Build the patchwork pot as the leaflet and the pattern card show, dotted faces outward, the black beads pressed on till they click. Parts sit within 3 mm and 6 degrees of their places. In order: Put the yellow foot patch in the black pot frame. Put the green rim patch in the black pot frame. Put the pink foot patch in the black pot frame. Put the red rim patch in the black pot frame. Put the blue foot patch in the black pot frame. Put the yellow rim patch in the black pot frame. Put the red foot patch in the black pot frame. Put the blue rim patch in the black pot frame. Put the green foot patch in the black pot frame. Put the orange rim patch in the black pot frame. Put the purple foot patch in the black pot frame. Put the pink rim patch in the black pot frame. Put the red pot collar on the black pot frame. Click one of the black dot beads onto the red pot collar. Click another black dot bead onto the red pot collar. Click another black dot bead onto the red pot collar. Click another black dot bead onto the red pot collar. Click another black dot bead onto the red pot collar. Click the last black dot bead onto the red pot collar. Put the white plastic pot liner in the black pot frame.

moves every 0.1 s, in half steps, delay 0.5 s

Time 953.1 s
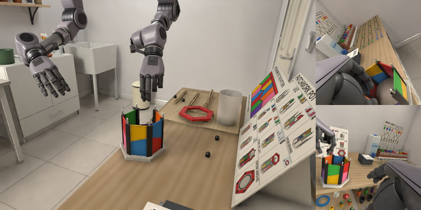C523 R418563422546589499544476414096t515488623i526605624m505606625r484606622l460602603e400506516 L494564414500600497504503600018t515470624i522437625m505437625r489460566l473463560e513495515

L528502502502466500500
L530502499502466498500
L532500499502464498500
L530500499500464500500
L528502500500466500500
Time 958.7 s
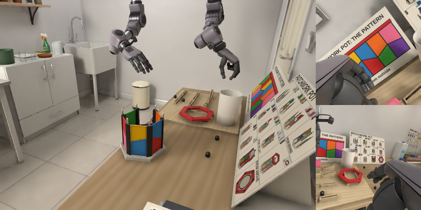C523 R485563506546589498543476413096t515488623i526605624m505606625r484606622l460602603e468506600 L589571498500600500408499539018t515470624i522437625m505437625r489460566l473463560e584500584

L500540502
L500536502
L500532502
L500526500
L502520502
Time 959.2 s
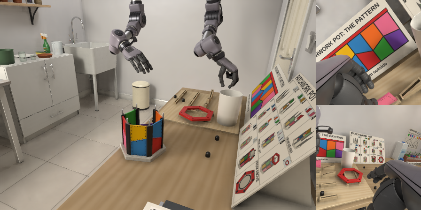C523 R485563506546589498543476413096t515488623i526605624m505606625r484606622l460602603e468506600 L589580498500600500408500538018t515470624i522437625m505437625r489460566l473463560e582501581

L502510500
hold
hold
hold
hold
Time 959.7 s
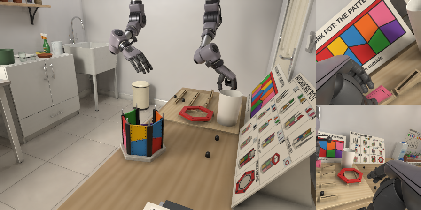C523 R485563506546589498543476413096t515488623i526605624m505606625r484606622l460602603e468506600 L589590498500600500408499538018t515470624i522437625m505437625r489460566l473463560e580502578

hold
L500500498
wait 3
Lt500498500i500502500m500503500
Lt500496500i500503500m500504500
Li500504500m500504500
